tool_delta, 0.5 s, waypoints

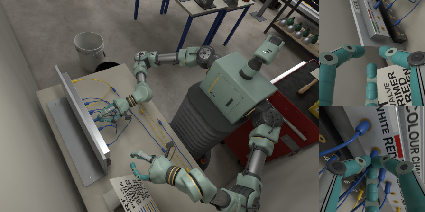R -120 828 437, -82 30 -49, -56 -62 55, 3, tips 0 -10 147, 7 4 146, -9 5 147. L 53 687 202, -71 55 44, 70 47 54, 26, tips 0 21 146, 19 -10 146, -18 -11 147. Base. Camera 1018, 17 83 54, 98 -20 0

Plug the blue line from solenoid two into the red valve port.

R503503514500500500497t500506497i494496497m509495495 L500500500500500500501t500500500i500500500m499500500 B500500500
